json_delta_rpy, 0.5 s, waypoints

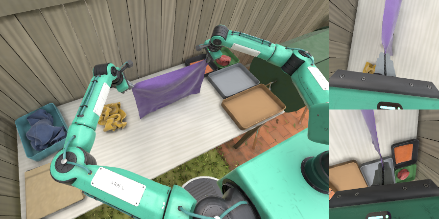R 733 -234 352, 25 -11 -96, 97 0 25, 2. L 733 243 364, 22 -47 -86, -97 0 -24, 2. Base. Camera 137 357 1067, 47 -25 -85, -44 -90 2

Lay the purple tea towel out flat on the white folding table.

{"right": {"position": {"x": -138.1, "y": -1.6, "z": -132.6}, "rotation": {"roll": 0.5, "pitch": -17.4, "yaw": -0.1}, "grip": 0.01}, "left": {"position": {"x": -143.9, "y": 0.6, "z": -130.4}, "rotation": {"roll": 0.0, "pitch": -17.7, "yaw": 0.1}, "grip": 0.00}, "base": {"forward": -0.1, "left": 0.0, "turn_left": 0.0}}
